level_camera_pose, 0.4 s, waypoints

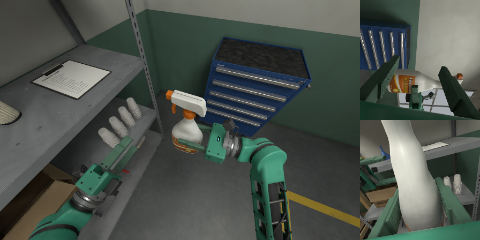R 10 356 194, -93 8 35, 35 0 94, 55. L -151 350 148, 47 0 88, 14 -99 -8, 77. Base. Camera 601, 0 82 57, 100 0 0
R503589298407508535535500594055 L462588287547500588514401492077 B500500500

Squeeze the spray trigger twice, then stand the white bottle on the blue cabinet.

R503589299407508535535500594046 L462587287 B617459448
